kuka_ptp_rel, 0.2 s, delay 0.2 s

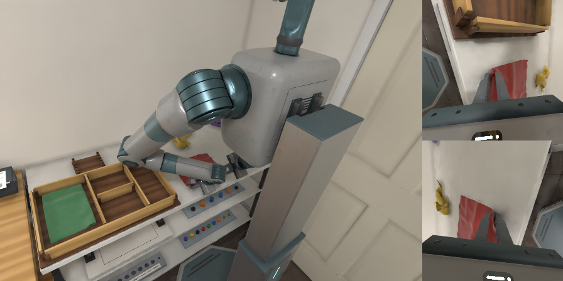R joints 25 39 -103 121 -21 -87 12, 342 -167 12, 62 -2 -79, -79 0 -62, 17. L joints 44 13 -127 114 -4 -100 35, 342 38 12, 62 0 -78, 78 0 62, 16. Torso joints 929. Base. Camera -319 550 855, 62 -56 -56, -60 -79 12

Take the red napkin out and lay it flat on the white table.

R: PTP_REL {A1 -0.29, A2 0.17, A3 -0.10, A4 0.93, A5 -0.36, A6 -0.79, A7 -0.19}
R: GRIP(22.4)
L: PTP_REL {A1 -0.19, A2 0.00, A3 -0.03, A4 0.98, A5 -0.19, A6 -1.09, A7 -0.06}
L: GRIP(21.7)
